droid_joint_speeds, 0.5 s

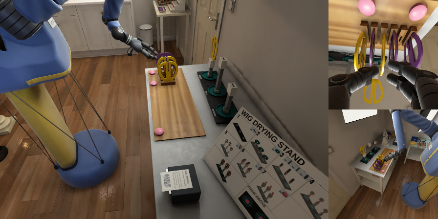R joints 118 -2 -140 135 -77 -43 152, 675 -88 997, 76 -14 -63, 20 98 2, 16, tips 0 -20 176, 15 19 178, -15 18 178. Torso joints 740. Base. Camera 335 -1175 1556, 25 69 -68, 93 -36 -2

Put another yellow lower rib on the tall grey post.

[-0.01, -0.06, -0.09, -0.04, 0.08, -0.04, 0.03, 0.89, 0.000, 0.000, 0.000, 0.000, 0.000, 0.000, 0.000, 0.000, 0.000, -0.003, 0.000, 0.000, 0.000]
